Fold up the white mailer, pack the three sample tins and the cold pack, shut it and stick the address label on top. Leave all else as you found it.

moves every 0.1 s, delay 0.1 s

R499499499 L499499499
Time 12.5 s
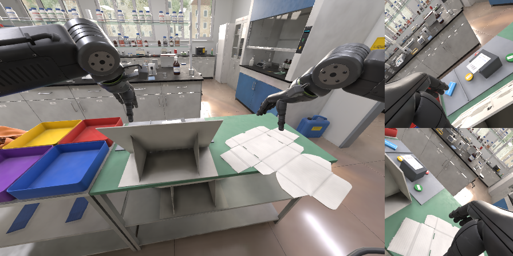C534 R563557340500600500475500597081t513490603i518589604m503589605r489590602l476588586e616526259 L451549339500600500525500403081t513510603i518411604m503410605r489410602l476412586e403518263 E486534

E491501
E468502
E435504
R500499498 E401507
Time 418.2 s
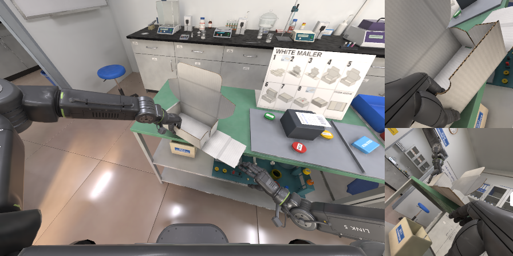C548 R555638299454570555455428554081t513490603i518588605m503590605r489590602l477585587e626566241 L480614342500600500426500433001t514470605i518456606m503458605r490461602l477459591e402540293 E500548

Lt500501500i500497501m500497500r500497500l500497500
Lt499503500i500493501m500496500r500496500l500496500
Li499496500
Lt499501499i500496499m500496500r500495500l500495500
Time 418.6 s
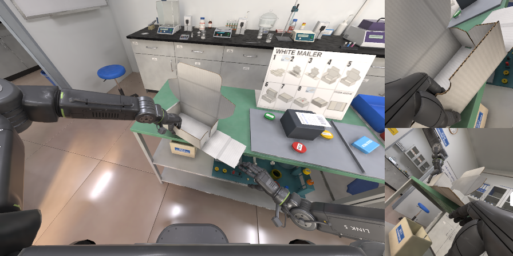C548 R555638299454570555455428554081t513490603i518588605m503590605r489590602l477585587e626566241 L480614342500600500426500433007t513473605i517453607m503454605r490456602l477455591e402540293 E500548

Lt500498499i500497499r500494500l499494500
hold
Lt500498500i500500499l500497500
Lt499502500i500497499m500497500r500496500l500495500
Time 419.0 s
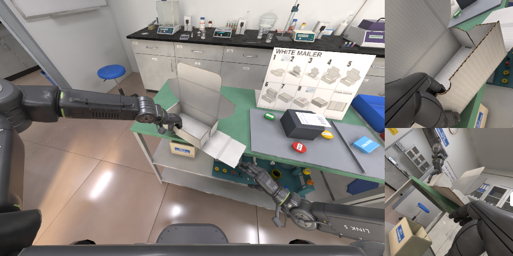C548 R555638299454570555455428554081t513490603i518588605m503590605r489590602l477585587e626566241 L480614342500600500426500433008t513471604i517450606m503451605r490451602l477449591e402540293 E500548

Lt499506500i500494499m500493500r500493500l500493500
Li500494500
hold
L499500500t500503500i500497500m500498500r500498500l500498500
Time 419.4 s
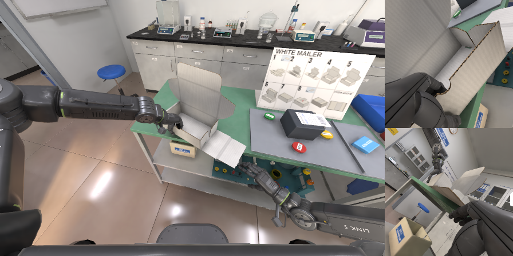C548 R555638299454570555455428554081t513490603i518588605m503590605r489590602l477585587e626566241 L480614342500600500426500433019t512477604i517445605m503444605r490444602l477443591e402540293 E500548

L500500501t500507500i500493500m500493500r500493500l500493500
L501500501500499500500t500503500i500497500m500497500r500497500l500497500
L501500502500496500500t500507500i500494500m500493500r500493500l500493500
L502500503500494500500t500503500i500498500m500498500r500498500l500497500
